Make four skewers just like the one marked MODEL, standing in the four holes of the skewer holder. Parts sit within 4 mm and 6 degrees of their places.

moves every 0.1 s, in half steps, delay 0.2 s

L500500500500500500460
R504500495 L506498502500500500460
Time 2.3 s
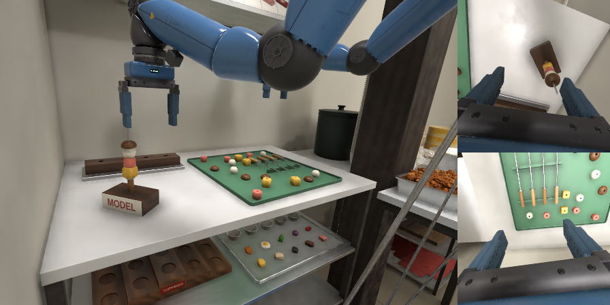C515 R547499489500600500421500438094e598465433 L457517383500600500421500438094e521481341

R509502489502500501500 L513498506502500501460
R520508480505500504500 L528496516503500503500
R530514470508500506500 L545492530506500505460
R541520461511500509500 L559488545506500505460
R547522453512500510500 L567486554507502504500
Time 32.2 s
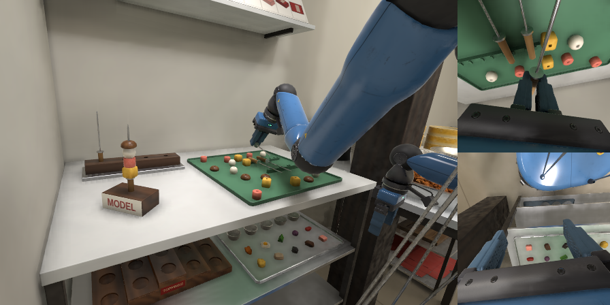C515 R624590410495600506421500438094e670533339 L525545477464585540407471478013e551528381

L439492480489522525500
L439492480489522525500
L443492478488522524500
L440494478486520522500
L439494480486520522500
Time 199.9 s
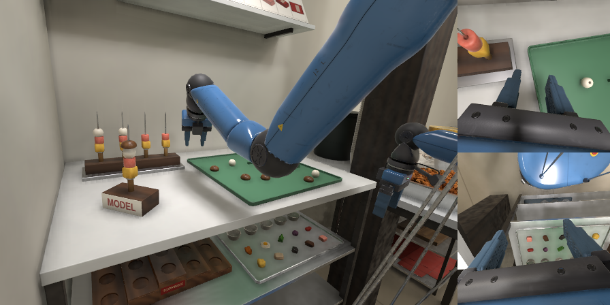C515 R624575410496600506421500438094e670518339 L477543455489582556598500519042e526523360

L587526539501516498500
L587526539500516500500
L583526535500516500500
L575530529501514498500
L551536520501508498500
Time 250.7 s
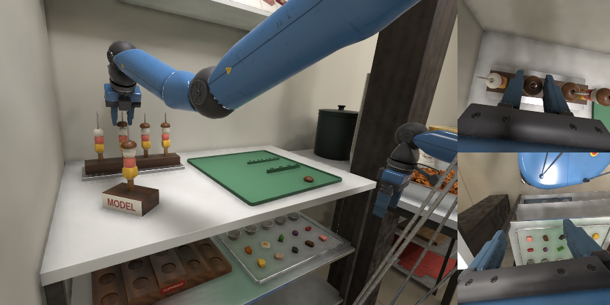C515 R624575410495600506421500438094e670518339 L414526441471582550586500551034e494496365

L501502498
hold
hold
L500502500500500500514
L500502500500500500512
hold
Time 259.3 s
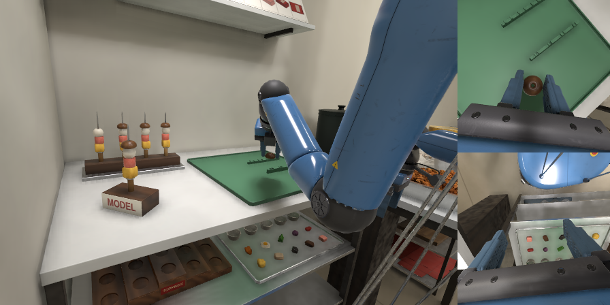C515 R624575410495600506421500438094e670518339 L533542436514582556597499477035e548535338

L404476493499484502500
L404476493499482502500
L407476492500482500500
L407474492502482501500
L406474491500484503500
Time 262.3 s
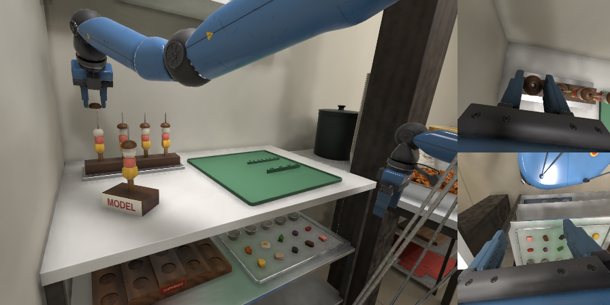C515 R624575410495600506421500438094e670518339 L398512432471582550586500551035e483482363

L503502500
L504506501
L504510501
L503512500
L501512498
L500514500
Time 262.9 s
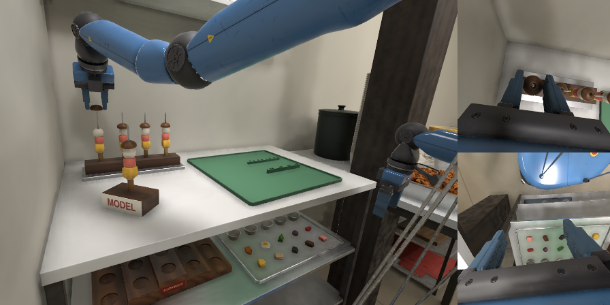C515 R624575410495600506421500438094e670518339 L399514432471582549586500551035e483483362

L500520500
L503526500
L503532500
L502536501
L500532500
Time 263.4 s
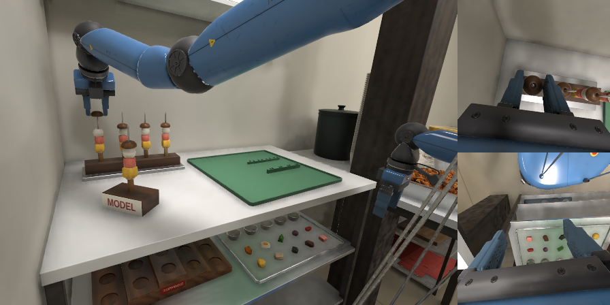C515 R624575410495600506421500438094e670518339 L400519432471582550586500551035e484486362

L501524498
L501518498
L500512500
hold
L500500500
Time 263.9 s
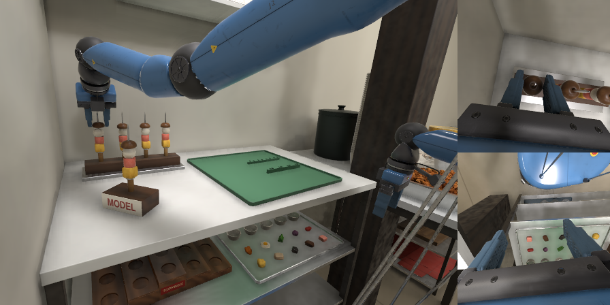C515 R624575410495600506421500438094e670518339 L400527432471582550586500551035e485487362

hold
hold
L500500500500500500514
L500500500500500500511
hold
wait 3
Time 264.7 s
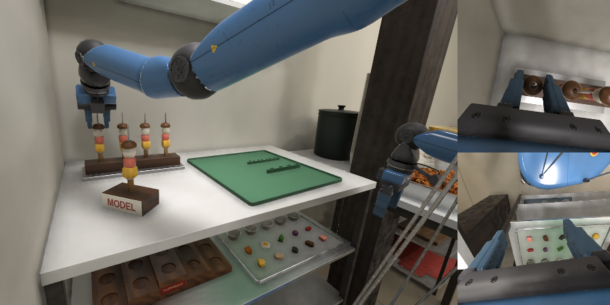C515 R624575410495600506421500438094e670518339 L400527432471582550586500551041e485487362

hold
hold
L505492491
L511480478
L519464461
L531454450
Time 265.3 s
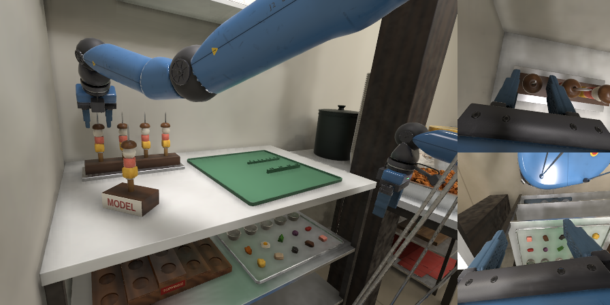C515 R624575410496600505421500438094e670518339 L401525430471582550586500551046e486490360

L555462460500504500500
L576476481500508500500
L591494503500510497500
L595506520500512497500
L595512527498512499500
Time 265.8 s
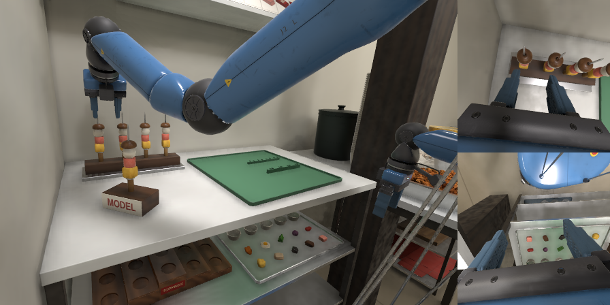C515 R624575410496600506421500438094e670518339 L417517422473582551588500547046e495505355

L595514527500512500500
L595516527500514500500
L595518527500514500500
L595518527498512499500
L595516527500512497500
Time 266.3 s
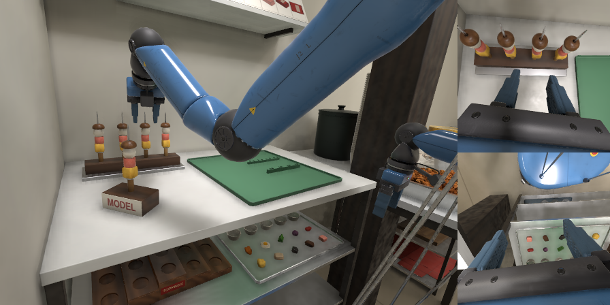C515 R624575410496600506421500438094e670518339 L443521429479582554593501536046e509516356

L595514527501512498500
L592514528500512500500
L589514525500512500500
L584514524500512500500
L571514521500512500500
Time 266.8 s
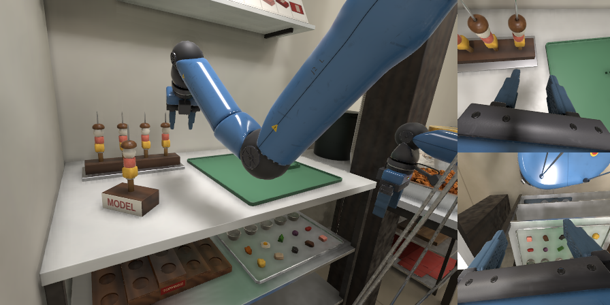C515 R624575410496600506421500438094e670518339 L468525437485582556597500526046e522523356

L558510518501510498500
L548506511500506497500
L536504507498504499500
L523502504500504500500
L515502504
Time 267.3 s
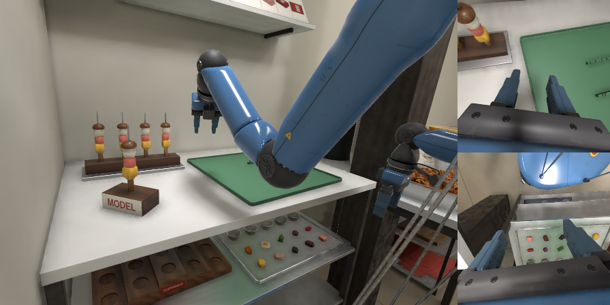C515 R624575410496600506421500438094e670518339 L484528441489582556598500519046e529526355

hold
hold
hold
hold
hold
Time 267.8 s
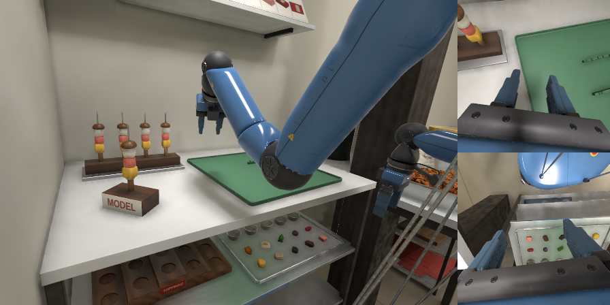C515 R624575410495600506421500438094e670518339 L486528442490582557598500518046e529526355

hold
hold
hold
hold
hold
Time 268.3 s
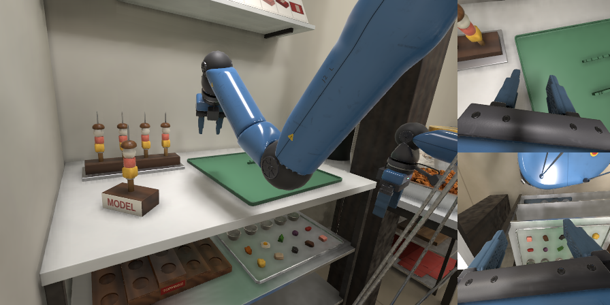C515 R624575410495600506421500438094e670518339 L486528442490582557598500518046e529526355

done
